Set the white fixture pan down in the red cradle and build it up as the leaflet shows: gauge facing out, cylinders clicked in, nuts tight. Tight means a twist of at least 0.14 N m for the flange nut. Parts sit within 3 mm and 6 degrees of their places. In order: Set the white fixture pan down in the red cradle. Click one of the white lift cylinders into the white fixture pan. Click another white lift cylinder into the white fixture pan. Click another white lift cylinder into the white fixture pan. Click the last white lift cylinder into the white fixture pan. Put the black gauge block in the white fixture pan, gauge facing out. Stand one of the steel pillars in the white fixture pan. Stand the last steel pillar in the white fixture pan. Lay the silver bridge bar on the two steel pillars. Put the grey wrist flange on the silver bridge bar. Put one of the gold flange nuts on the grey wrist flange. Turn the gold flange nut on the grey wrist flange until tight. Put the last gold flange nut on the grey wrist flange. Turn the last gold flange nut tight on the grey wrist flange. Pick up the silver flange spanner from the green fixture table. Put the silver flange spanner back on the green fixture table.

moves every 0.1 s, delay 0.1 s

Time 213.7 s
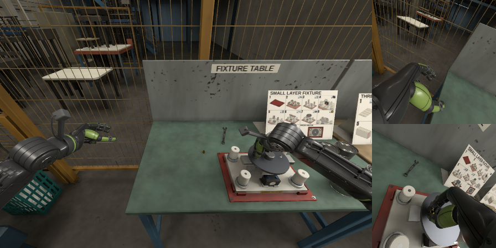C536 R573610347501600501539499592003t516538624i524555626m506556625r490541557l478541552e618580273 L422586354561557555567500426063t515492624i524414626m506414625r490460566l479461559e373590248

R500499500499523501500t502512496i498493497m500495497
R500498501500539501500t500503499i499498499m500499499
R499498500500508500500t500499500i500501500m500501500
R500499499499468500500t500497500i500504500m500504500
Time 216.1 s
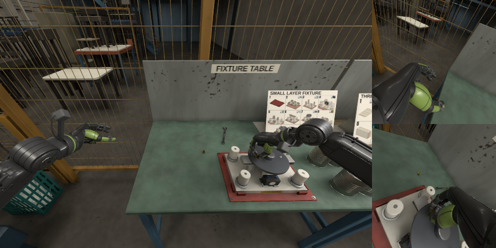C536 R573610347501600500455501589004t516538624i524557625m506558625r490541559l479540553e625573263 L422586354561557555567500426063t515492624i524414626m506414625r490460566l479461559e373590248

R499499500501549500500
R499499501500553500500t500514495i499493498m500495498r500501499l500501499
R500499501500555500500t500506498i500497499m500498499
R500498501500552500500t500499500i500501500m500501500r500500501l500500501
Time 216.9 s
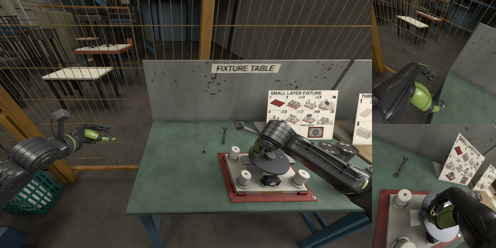C537 R573610347500600500549499587012t515534625i524560625m505561625r490541558l478541552e617581275 L422586353561557555567500426063t515492624i524414626m506414625r490460566l479461559e374589248

R502499498500447501500t499496500m501502500l501498505e521478470
R501499499500452501500l500499503
R501499500500453501500t500505500i500496500m500496500r500500505l501499504
R501499500500455501500t500505500
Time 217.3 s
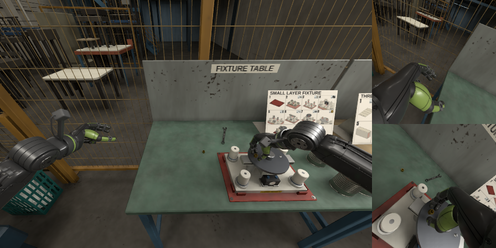C536 R573610347501600499474501597022t515528624i524565625m506565625r490540562l478539557e625573264 L422586354561557555567500426063t515492624i524414626m506414625r490460566l479461559e373589248

R501498499500455501500t500505500i500496500m500496500
R501498499500453501500t500503500i500496500m500496500
R501499500500451500500t500503500i500496500m500496500
R500499500500449500500t500503500i500495500m500501500
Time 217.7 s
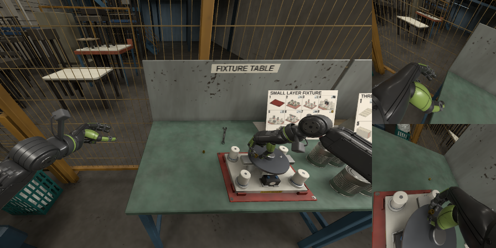C536 R573610347501600500418501557012t515534624i524560625m506561625r490540566l479539559e623574268 L422586354561557555567500426063t515492624i524414626m506414625r490460566l479461559e373589248

R500499499500449500500t500504500i499500500m500502500
R500499499500478500500t500504500
R500499498500522500500t500503499i499497499m500496499e513496482
R501499497501547499500t501509497i499492498m500493498r500500497l500500498
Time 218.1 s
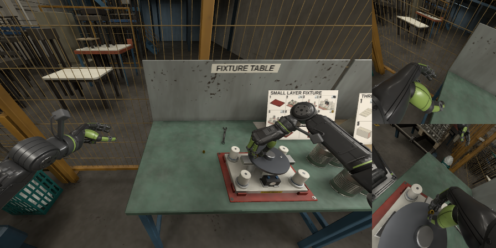C537 R573610347500600500400500501010t515536625i524559626m506562625r490540566l479539560e615576279 L422586353561557555567500426063t515492624i524414626m506414625r490460566l479461559e373589248

R500499497501552500500t502514495i499489497m500492497
R500499499501550501500t503515494i498489496m499492497r500500497l501500497
R499499500501546501500r500500497
R499499500501545500500t503514495m499491496r500500497l501501498
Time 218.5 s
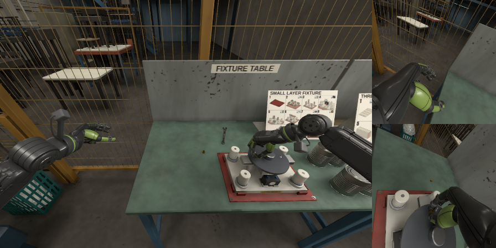C536 R573610347500600500426501567005t515538624i524556625m506559625r490540563l479539557e624573266 L422586354561557555567500426063t515492624i524414626m506414625r490460566l479461559e373589248

R499499500501545500500i498492497m500492497r500500497l500500498
R499499500501546500500m500493497r500500497l500500498
R499499500500548500500
R499499500500552501500t501515494r500501497l500501498
